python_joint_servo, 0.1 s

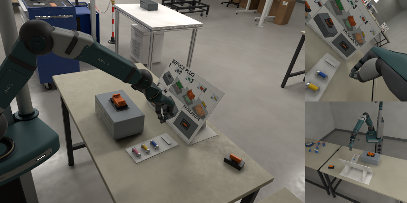R joints -60 27 95 20 -11, 364 542 185, 11 -4 -99, 36 93 0, 0, tips 15 40 124, 17 52 125, 6 43 68. Torso joints 608. Base. Camera 830 -169 816, -51 67 -54, 76 65 9
arm.servo_j([-1.047, 0.480, 1.666, 0.342, -0.190])
arm.gripper.move(0.000)
arm.move_thumb(0.015, 0.040, 0.124)
arm.move_index(0.017, 0.052, 0.125)
arm.move_middle(0.006, 0.043, 0.068)
torso.move(0.608)
base.move(0.000, 0.000, 0.000)

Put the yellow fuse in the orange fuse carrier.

arm.servo_j([-1.064, 0.490, 1.798, 0.193, -0.224])
arm.gripper.move(0.021)
arm.move_thumb(0.015, 0.020, 0.124)
arm.move_index(0.015, 0.072, 0.126)
arm.move_middle(0.006, 0.043, 0.074)
